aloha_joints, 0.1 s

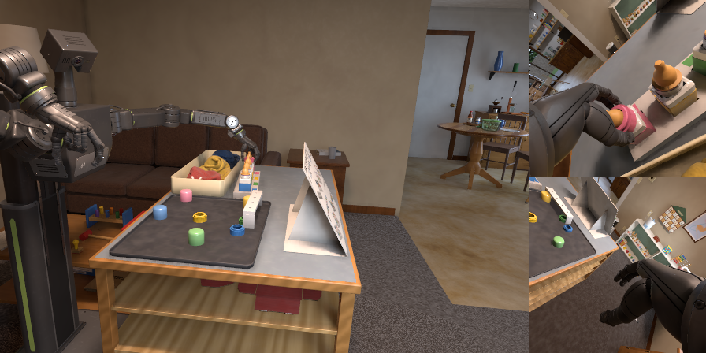R joints 30 127 -24 101 138 -60 -26, 384 -472 333, 0 0 -100, 96 29 0, 56, tips 13 5 105, 20 74 105, 5 74 105, -9 34 55, -18 33 50. L joints 94 66 -104 48 110 -48 -21, 580 598 103, -1 0 -100, -100 -6 1, 45, tips 14 -9 105, 20 -67 105, 4 -67 105, -8 -35 47, -18 -35 43. Torso joints 667. Base. Camera 839 -1155 521, -10 96 -27, 99 11 4
[1.633, 1.158, -1.814, 0.831, 1.926, -0.846, -0.367, 0.56, 0.014, -0.009, 0.105, 0.020, -0.067, 0.105, 0.004, -0.067, 0.105, -0.008, -0.035, 0.047, -0.018, -0.035, 0.043, 0.522, 2.212, -0.420, 1.765, 2.406, -1.044, -0.447, 0.70, 0.013, 0.005, 0.105, 0.020, 0.074, 0.105, 0.005, 0.074, 0.105, -0.009, 0.034, 0.055, -0.018, 0.033, 0.050, 0.667, 0.000, 0.000, 0.000]

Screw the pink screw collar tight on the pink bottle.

[1.803, 1.172, -2.056, 1.064, 1.427, -0.816, 0.609, 0.66, 0.014, -0.004, 0.105, 0.020, -0.072, 0.105, 0.004, -0.073, 0.105, -0.008, -0.035, 0.048, -0.018, -0.034, 0.044, 0.520, 2.211, -0.419, 1.764, 2.405, -1.044, -0.447, 0.70, 0.013, 0.005, 0.105, 0.020, 0.073, 0.105, 0.005, 0.074, 0.105, -0.009, 0.034, 0.055, -0.017, 0.033, 0.050, 0.667, 0.000, 0.000, 0.000]
